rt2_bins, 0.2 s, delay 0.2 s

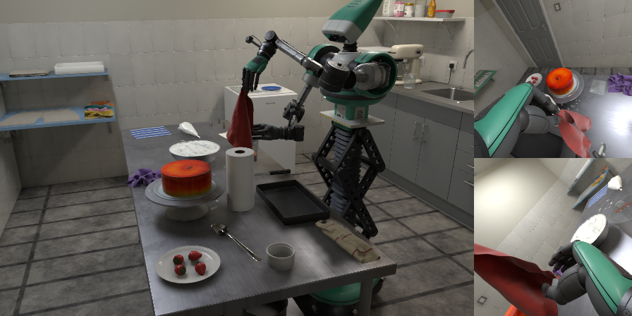R 492 5 1075, 95 30 4, 30 -95 0, 35, tips 15 22 124, 21 72 125, 4 71 125, -13 73 122, -27 74 109. L 534 59 1285, 16 -20 -97, -79 -61 0, 0, tips 15 -42 125, 22 -51 126, 3 -49 126, -13 -47 121, -27 -49 109. Base. Camera 1141 1676 1594, -31 -89 -34, -94 33 -1

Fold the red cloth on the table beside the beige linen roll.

0 128 128 128 128 128 128 199 128 129 128 128 125 128 128 125 128 128 124 128 128 124 128 128 128 128 128 128 128 254 128 128 128 128 128 128 128 128 128 128 128 128 128 128 128 128 128 128
